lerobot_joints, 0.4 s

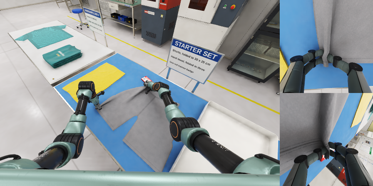R joints 37 -10 42 21 -35 -59, 748 -49 39, 67 37 -64, 35 61 71, 0, tips 0 -7 142, 12 11 146, -12 10 146. L joints 23 11 76 10 -98 38, 542 326 15, 1 1 -100, -75 -66 -1, 8, tips 0 10 140, 12 -15 143, -12 -14 143. Torso joints 759. Base. Head 1 51. Camera 131 2 714, 62 1 -78, 2 -100 0
{"right_j1.pos": 37.5, "right_j2.pos": -10.2, "right_j3.pos": 42.0, "right_j4.pos": 20.6, "right_j5.pos": -35.5, "right_j6.pos": -59.5, "right_grip.pos": 0, "right_thumb_x.pos": 0.0, "right_thumb_y.pos": -6.7, "right_thumb_z.pos": 142.5, "right_index_x.pos": 11.5, "right_index_y.pos": 10.8, "right_index_z.pos": 146.1, "right_middle_x.pos": -11.5, "right_middle_y.pos": 10.3, "right_middle_z.pos": 145.8, "left_j1.pos": 23.1, "left_j2.pos": 11.5, "left_j3.pos": 75.5, "left_j4.pos": 10.0, "left_j5.pos": -98.2, "left_j6.pos": 38.3, "left_grip.pos": 6, "left_thumb_x.pos": 0.0, "left_thumb_y.pos": 10.3, "left_thumb_z.pos": 139.7, "left_index_x.pos": 11.5, "left_index_y.pos": -14.7, "left_index_z.pos": 142.8, "left_middle_x.pos": -11.5, "left_middle_y.pos": -14.2, "left_middle_z.pos": 142.6, "t1.pos": 758.8, "forward.pos": 0.0, "left.pos": 0.0, "turn_left.pos": 0.0, "pan.pos": 1.1, "tilt.pos": 51.4}

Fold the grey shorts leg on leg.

{"right_j1.pos": 37.7, "right_j2.pos": -10.2, "right_j3.pos": 41.6, "right_j4.pos": 20.7, "right_j5.pos": -35.3, "right_j6.pos": -59.5, "right_grip.pos": 0, "right_thumb_x.pos": 0.0, "right_thumb_y.pos": 7.8, "right_thumb_z.pos": 135.3, "right_index_x.pos": 11.5, "right_index_y.pos": -5.2, "right_index_z.pos": 139.0, "right_middle_x.pos": -11.5, "right_middle_y.pos": -4.2, "right_middle_z.pos": 139.2, "left_j1.pos": 22.5, "left_j2.pos": 11.0, "left_j3.pos": 75.9, "left_j4.pos": 9.7, "left_j5.pos": -98.1, "left_j6.pos": 38.5, "left_grip.pos": 12, "left_thumb_x.pos": 0.0, "left_thumb_y.pos": 17.6, "left_thumb_z.pos": 144.3, "left_index_x.pos": 11.5, "left_index_y.pos": -17.3, "left_index_z.pos": 145.9, "left_middle_x.pos": -11.5, "left_middle_y.pos": -16.9, "left_middle_z.pos": 145.8, "t1.pos": 758.8, "forward.pos": -0.1, "left.pos": -0.1, "turn_left.pos": 0.0, "pan.pos": 1.1, "tilt.pos": 51.4}
